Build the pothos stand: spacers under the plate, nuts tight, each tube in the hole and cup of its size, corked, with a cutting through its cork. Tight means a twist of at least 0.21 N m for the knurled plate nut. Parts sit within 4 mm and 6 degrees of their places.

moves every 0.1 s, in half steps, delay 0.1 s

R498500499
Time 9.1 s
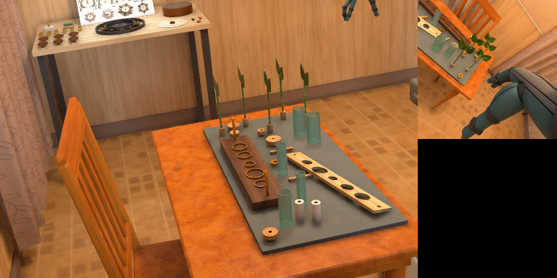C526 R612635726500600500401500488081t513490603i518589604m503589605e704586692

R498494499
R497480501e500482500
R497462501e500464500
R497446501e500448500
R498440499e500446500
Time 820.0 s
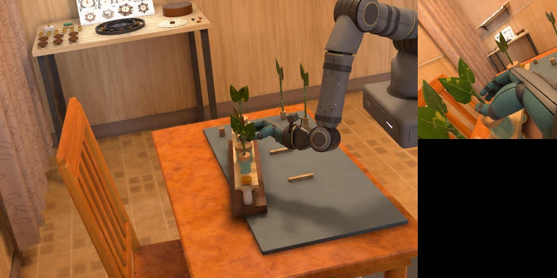C526 R504671598401515492492497600015t513526604i518554606m504554605e579599603

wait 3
R504500501
R511500502
R521500504
R530498506t500499500
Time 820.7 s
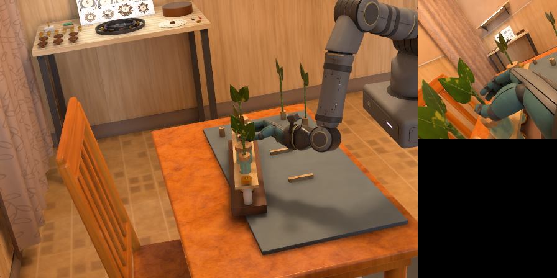C526 R505671598401515492492497600017t513525604i518555606m504555605e579599603

R538498508500502500500
R547498511500504500500
R555500519500510500500
R563500530500516500500
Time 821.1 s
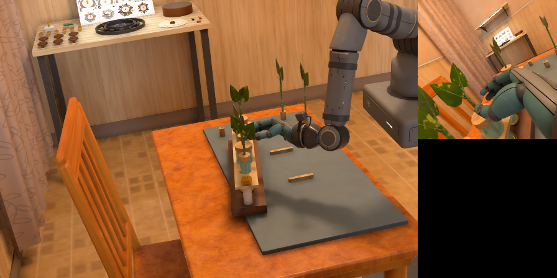C526 R511671600401515493493497600018t512524604i518555606m504555605e580596602

R567498546500526500500
R567496556500534500500
R566498564500540500500
R563500567498542500500
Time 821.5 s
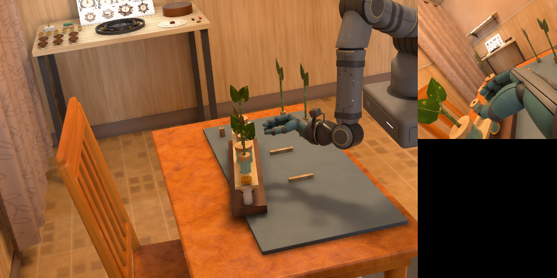C526 R522671606401515506505497600018t512524604i518555606m504555605e582594602

R556502566498544502500
R548504566501544504500
R539508561501544504500
R532510559501544504500
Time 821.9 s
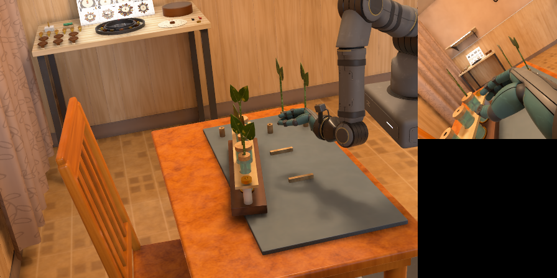C526 R533671618406514530530497596018t512524604i518555606m504555605e581594604

R528508556501544504500
R525508554501544506500
R525508554501542506500
R525510552501542506500
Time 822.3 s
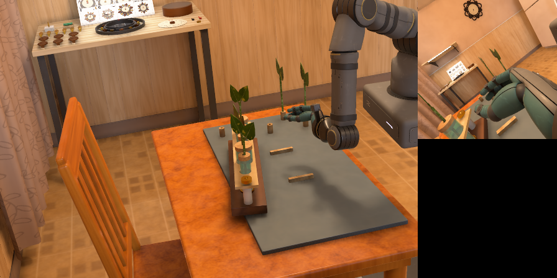C526 R539672629416512553553498585018t512524604i518555606m504555605e578597606

R525510552503542504500
R525508550503542504500
R527508552503542504500
R527508552503542504500
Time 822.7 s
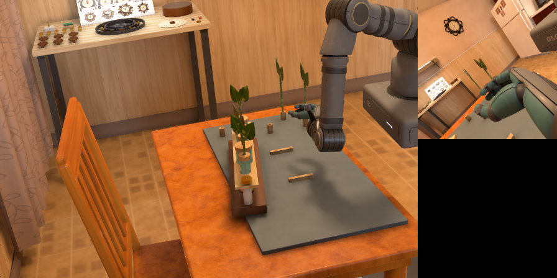C526 R544674638432508572573499569018t512524604i518555606m504555605e574600608

R525510554503542504500
R521510555503542504500
R521510553503542504500
R519508553503542504500
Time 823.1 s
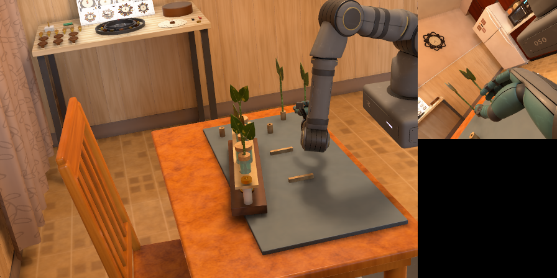C526 R549675648452506587588499548018t512524604i518555606m504555605e571603613

R518508560503540504500
R516510570502538502500
R518510580502536502500
R519512584502534500500
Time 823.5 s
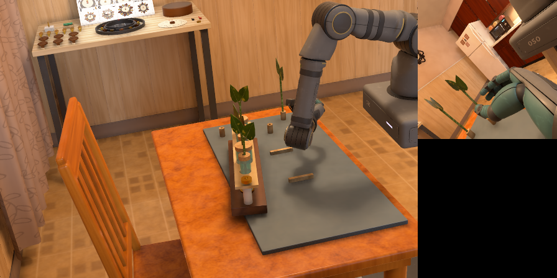C526 R553677658474503597597501526018t512524604i518555606m504555605e567607619

R517508584500528500500
R516504578500524500500
R512500567500516500500
R508500558500510500500
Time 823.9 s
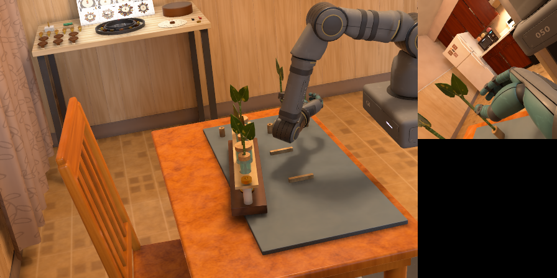C526 R556679672492502600600501508018t512524604i518555606m504555605e565609628

R501502547
R498502541
R497500533
R497500527
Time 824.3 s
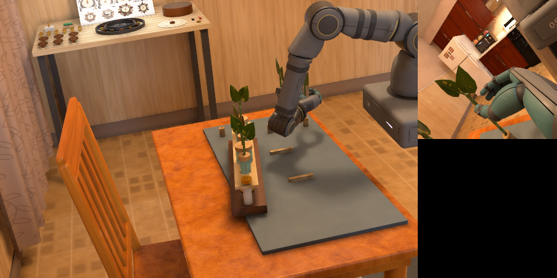C526 R558679681497502600600500503018t512524604i518555606m504555605e564609632

R500500518
R499502515
hold
hold
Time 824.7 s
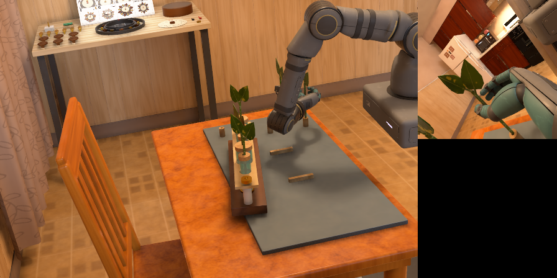C526 R557679685497502600600500503018t512524604i518555606m504555605e564609634

hold
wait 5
R502500500
hold
hold
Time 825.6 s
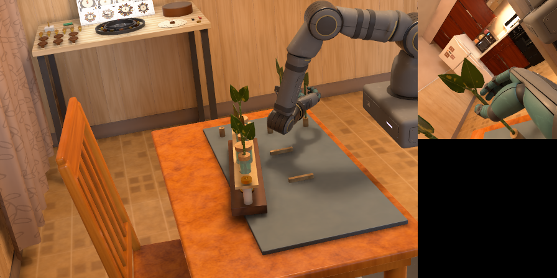C526 R557679685497502600600500503018t512524604i518555606m504555605e564610634

R500502502
hold
hold
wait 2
R498500502
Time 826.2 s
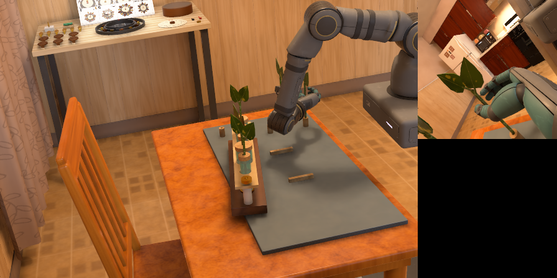C526 R557680686497502600600501503018t512524604i518555606m504555605e564610634

hold
R499500504
hold
hold
hold
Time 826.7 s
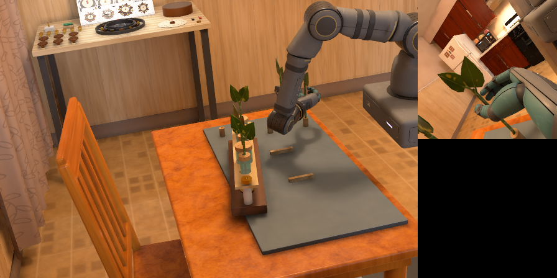C526 R557680686497502600600501503018t512524604i518555606m504555605e564610634

Rt500501500i499495499m500498500
Rt500504500i499493499m500496500
Ri500494500
Ri500496500m500496500
Rt500503500m500496500
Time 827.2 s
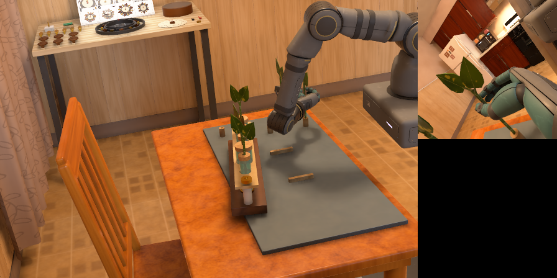C526 R557680686497502600600501503010t513527604i518548605m504551605e564610634

Rm500496500
Rt500503500
Rt500501500i500498500m499500500
Rt501504499i500496499m500499499
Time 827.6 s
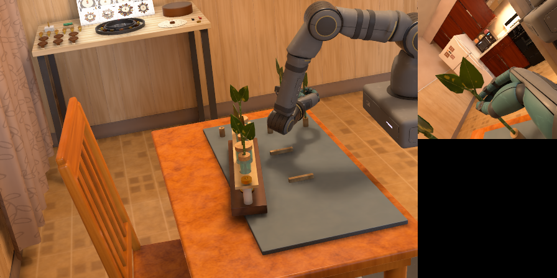C526 R557680686497502600600501503005t513530604i518547605m504547605e564610634

hold
Rt500504499i500496499
Rm500499500
hold
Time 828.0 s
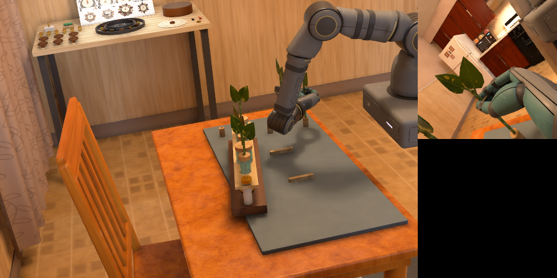C526 R557680686497502600600501503003t513530604i518545605m504547604e564610634

hold
R500496500t500504499m500499500
R502492500
R500486500
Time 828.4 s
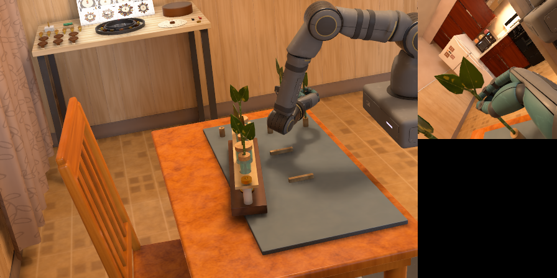C526 R557679686497502600600501503003t513530604i518545605m503547605e564610634

R500482502
R498478502
R500476502
R500472502
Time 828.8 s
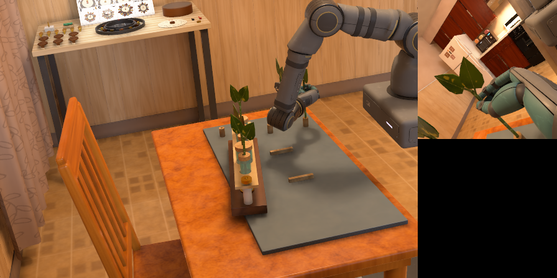C526 R557676686497502600600501503003t513530604i518545605m503547605e565607634

R500472500
R500472500
R502474498
R500478500
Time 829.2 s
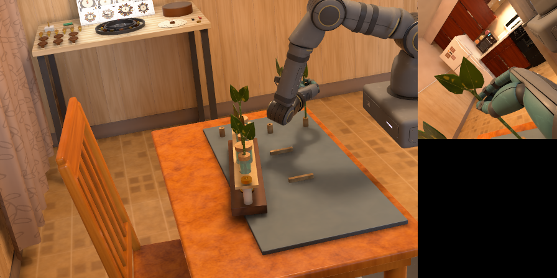C526 R557672686497502600600501503003t513530604i518545605m503547605e566603634

R500486500
hold
hold
R500498500
Rt501505499m500498499
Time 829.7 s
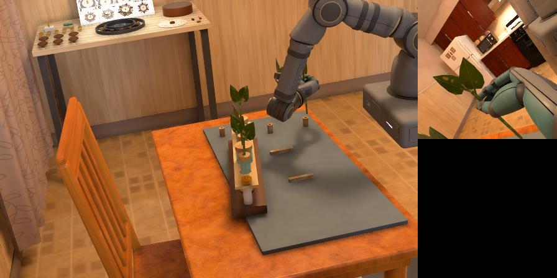C526 R557669686497502600600501503003t512530604i518545605m503547605e567601634

hold
hold
R498496498
R495490497
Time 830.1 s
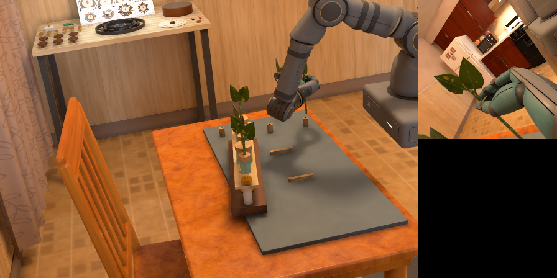C526 R558669686497502600600500503003t513531604i518545605m503546605e567601634

R492478491
R489468486
R483458479500496500500
R480452471500490500500
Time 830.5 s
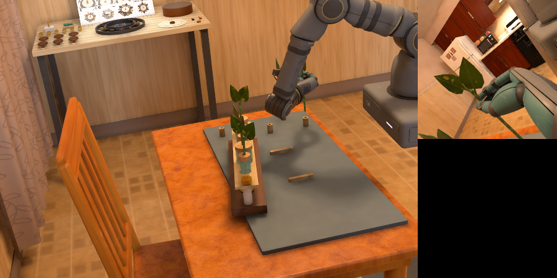C526 R556665684497502600600501503003t513531604i518545605m503546605e568599633

R474452462500480500500
R472454455500474500500
R468458445502466500500
R469460439502462500500
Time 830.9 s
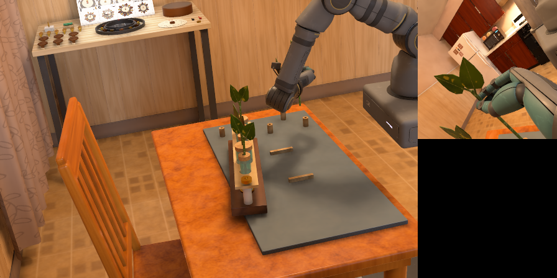C526 R551657677485503599599501515003t513531604i518545605m503546605e572593630

R467460437500458500500t501504499
R467460439500456500500
R465460440500456500500
R465460438500458500500
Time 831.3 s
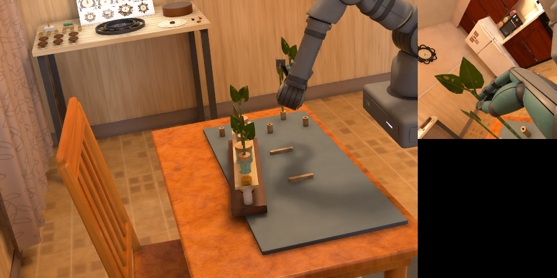C526 R545650666461503592592501539003t513530604i518545605m503546605e578586624

R464464436500460500500
R462470436500464500500
R462478434498468500500
R460484433498470500500
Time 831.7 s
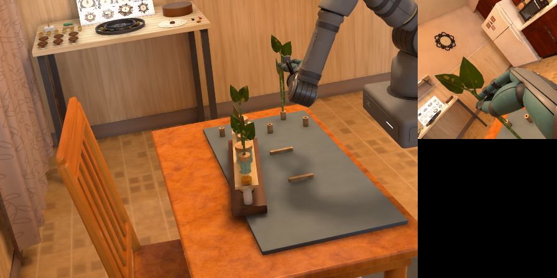C526 R538644655440503580580501560003t513530604i518545605m503546605e583581620

R459490431496472501500
R457494431496474501500
R458498433496476501500
R456500434496478501500
